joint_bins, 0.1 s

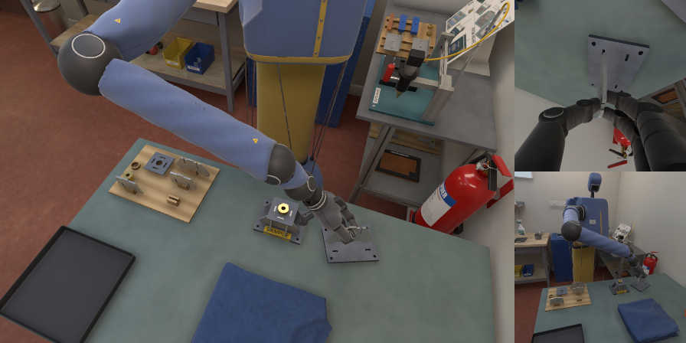R joints 88 27 -113 104 -29 0 -27, 724 141 126, 6 63 -77, -98 -12 -18, 0, tips 0 -9 176, 15 12 177, -15 12 178. Torso joints 837. Camera 1109 -110 941, -58 -2 -81, -4 100 0

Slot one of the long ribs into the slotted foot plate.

126 126 127 125 130 127 126 0 128 128 128 128 128 128 128 128 128 128
